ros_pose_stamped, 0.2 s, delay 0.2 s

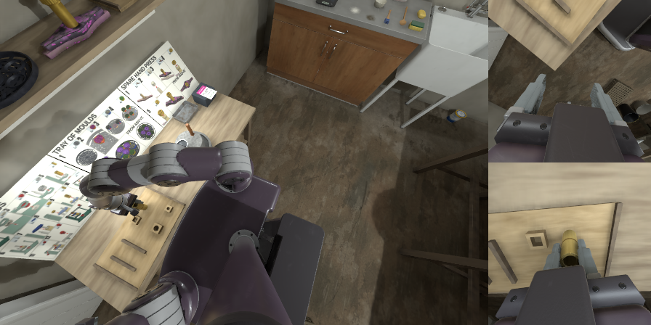R 488 74 73, 0 0 -100, 10 -100 0, 29. L 277 423 183, 0 0 -100, -88 -47 0, 80. Base. Camera -35 -49 910, 14 -33 -93, -92 -39 0
right_pose: {position: {x: 0.4881, y: 0.0736, z: 0.0731}, orientation: {x: 0.999, y: 0.048, z: 0.001, w: 0.001}}
right_gripper: {position: 0.0291}
left_pose: {position: {x: 0.2775, y: 0.4233, z: 0.1831}, orientation: {x: 0.858, y: -0.513, z: 0.000, w: 0.001}}
left_gripper: {position: 0.0800}
base: {forward: 0.0000, left: 0.0000, turn_left: 0.000}

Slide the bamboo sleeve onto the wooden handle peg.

right_pose: {position: {x: 0.4867, y: 0.0740, z: 0.1111}, orientation: {x: 0.999, y: 0.048, z: 0.001, w: 0.001}}
right_gripper: {position: 0.0000}
left_pose: {position: {x: 0.2774, y: 0.4234, z: 0.1831}, orientation: {x: 0.858, y: -0.513, z: 0.000, w: 0.001}}
